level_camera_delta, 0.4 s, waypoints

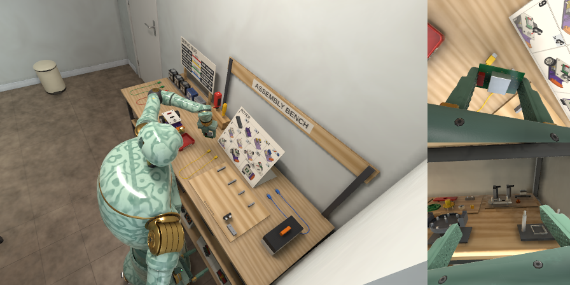R 46 1299 353, 83 7 55, 56 -19 -81, 110. L 67 1019 991, 20 97 13, 94 -15 -32, 55. Base. Camera 2033, 7 74 67, 100 -9 0

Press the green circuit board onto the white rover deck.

R500500500 L414501624497530521490 B500500500
